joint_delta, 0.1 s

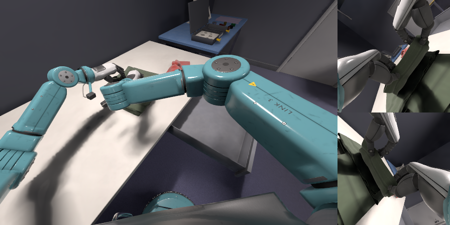R joints 100 -8 -101 78 -154 98 -89, 613 55 919, 44 -29 -85, 88 -5 47, 0, tips 17 43 122, 22 58 125, 4 56 124. L joints 59 33 -33 85 73 -47 -32, 681 157 920, 44 -29 -85, -53 68 -50, 1, tips 17 -42 122, 22 -59 126, 4 -57 124. Torso joints 215. Base. Head -8 52. Camera 182 -10 1261, 61 -8 -79, -14 -99 0

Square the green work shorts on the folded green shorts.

R477490502499496509516500t501511496i499487495m501497499 L480518499516500493505499t501487495i498514494m500504498
